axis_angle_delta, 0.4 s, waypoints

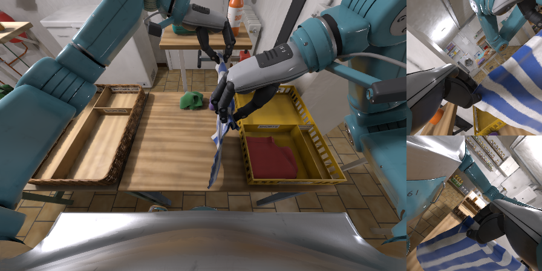R 307 -55 371, 0 21 -98, 0 98 21, 5, tips 15 38 124, 21 58 125, 4 58 125. L 527 -52 371, 0 -37 -93, 0 93 -37, 3, tips 16 -40 123, 21 -57 124, 4 -58 125. Base. Head 0 57. Camera 127 0 581, 54 0 -84, 0 -100 0

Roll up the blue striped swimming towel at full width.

right position: 0.0 0.1 -0.1; rotation: 0.49 -0.71 -0.51 0.1; gripper: 0.0; thumb: 0.2 1.4 -0.5; index: 0.0 -1.0 -0.4; middle: 0.0 -0.5 -0.2
left position: 0.1 0.0 -0.1; rotation: 0.16 0.09 0.98 0.2; gripper: 0.0; thumb: 0.1 -1.0 -0.4; index: -0.1 0.8 -0.3; middle: 0.0 0.4 -0.2
base: 0.0 0.0 0.0
